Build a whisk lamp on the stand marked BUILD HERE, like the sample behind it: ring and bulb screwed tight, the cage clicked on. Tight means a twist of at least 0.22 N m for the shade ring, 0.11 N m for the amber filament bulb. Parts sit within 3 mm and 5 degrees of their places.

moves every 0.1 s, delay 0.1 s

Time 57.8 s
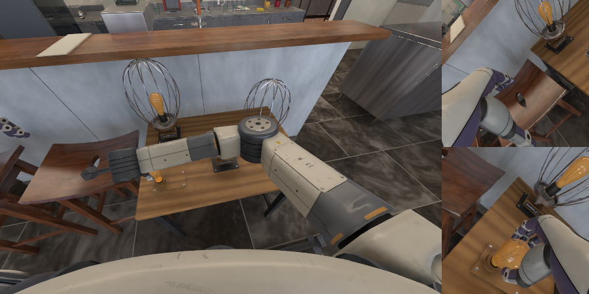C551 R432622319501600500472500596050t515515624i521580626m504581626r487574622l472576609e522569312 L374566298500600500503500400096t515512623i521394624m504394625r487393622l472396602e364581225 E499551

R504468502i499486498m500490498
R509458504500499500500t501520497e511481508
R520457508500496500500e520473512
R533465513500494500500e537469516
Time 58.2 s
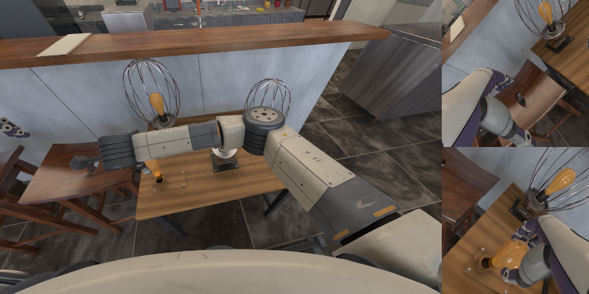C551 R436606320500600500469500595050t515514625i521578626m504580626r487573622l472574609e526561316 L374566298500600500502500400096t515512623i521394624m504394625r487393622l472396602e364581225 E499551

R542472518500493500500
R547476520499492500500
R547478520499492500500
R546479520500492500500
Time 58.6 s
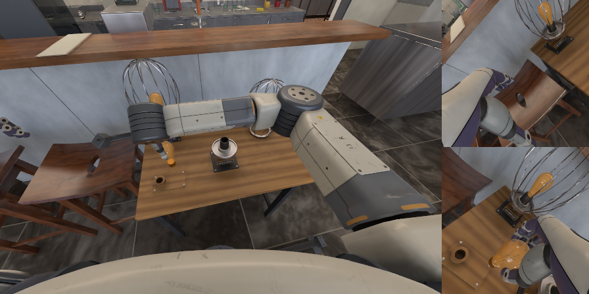C551 R452597327500600500461500592050t515514625i521578626m503580625r487573622l472574609e541554320 L374566298500600500503500400096t515512623i521394624m504394625r487393622l472396602e364581225 E499551

R546480520500492499500
R547480522500492499500
R547480522500492500500e553498494
R546479523500492500500e551498490
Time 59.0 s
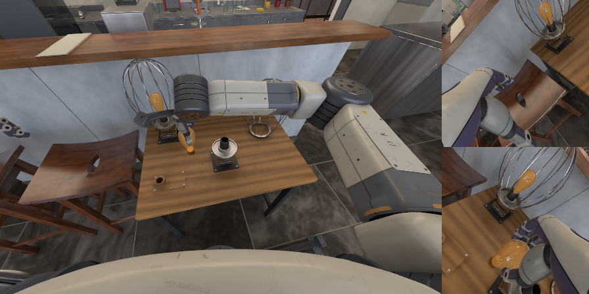C551 R473588337500600501449500586050t515514625i521578626m503580625r487573622l472574609e569550320 L374566298500600500503500400096t515512623i521394624m504394625r487393622l472396602e364582225 E499551

R546479522499491500500
R545478522500491500500
R544483520500492500500
R544490520500493500500
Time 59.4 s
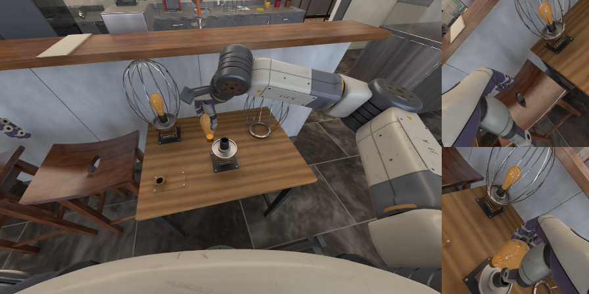C551 R489581345500600501440500580050t515514625i521578626m503580625r487573622l472574609e583549317 L374567298500600500503500400096t515512623i521394624m504394625r487393622l472396602e364582224 E499551

R534503515499495499500
R520514509500497499500
R507517503
R501510501
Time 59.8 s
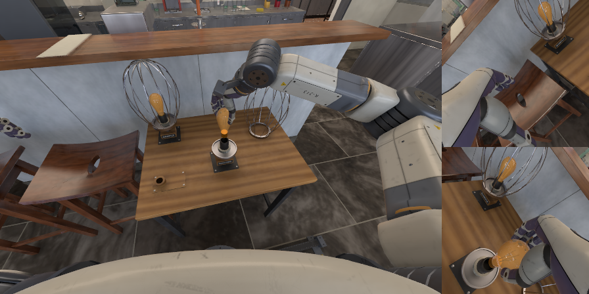C551 R501583350501600500435500576050t515514625i521578626m503580625r487573622l472574609e595551311 L374567298500600500503500400096t515512623i521394624m504394625r487393622l472396602e364582224 E499551

hold
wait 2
R500500500
R500500499
R500501497
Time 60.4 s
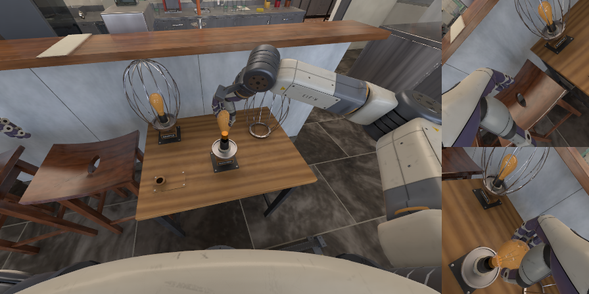C551 R501584350501600500435500576050t515514625i521578626m503580625r487573622l472574609e596552311 L374567298500600500503500400096t515512623i521394624m504394625r487393622l472396602e364582224 E499551

R500502496
R500502497
R500503498
R500504500
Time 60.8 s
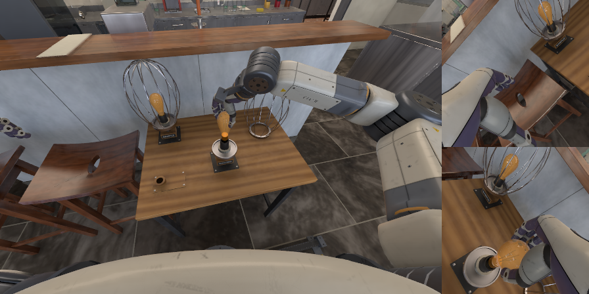C551 R501585349501600500435500576050t515514625i521578626m503580625r487573622l472574609e596553311 L374567298500600500503500400096t515512623i521394624m504394625r487393622l472396602e364582225 E499551

R500505500t500521496i500488498
R500505500
R500505500
R500505500
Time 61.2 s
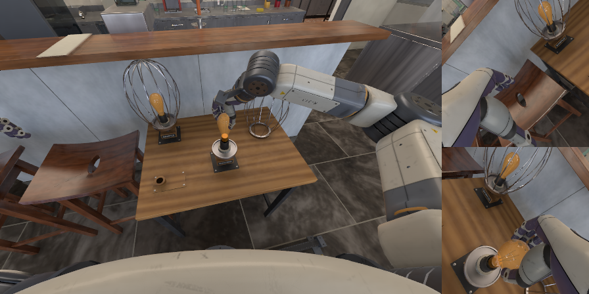C551 R501587349501600500435500576050t514514624i522578626m504580625r487573622l472574609e597554311 L374567298500600500503500400096t515512623i521394624m504394625r487393622l472396602e364582225 E499551

R499505500
R499505500r501498499
R500504500
R501504500
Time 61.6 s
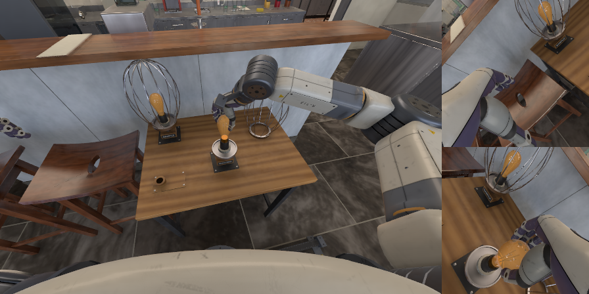C551 R501589349501600500435500576050t514514624i522578626m504580625r487572621l472574609e597555311 L374567298500600500503500400096t515512623i521394624m504394625r487393622l472396602e364582224 E499551

R501505499
R500505499
hold
R500499499
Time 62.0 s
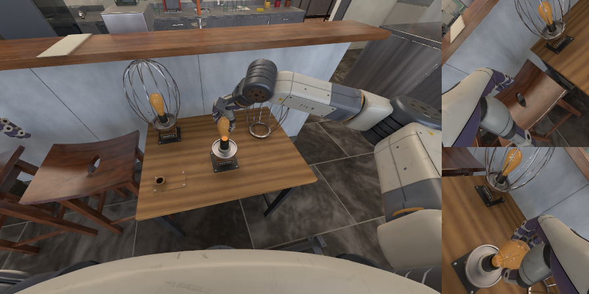C551 R501591349501600501435500576050t514514624i522578625m504580625r488573621l472574609e597555310 L374567298500600500503500400096t515512623i521394624m504394625r487393622l472396602e364582224 E499551

hold
Rt503520497i499488498r500498500
hold
hold
hold
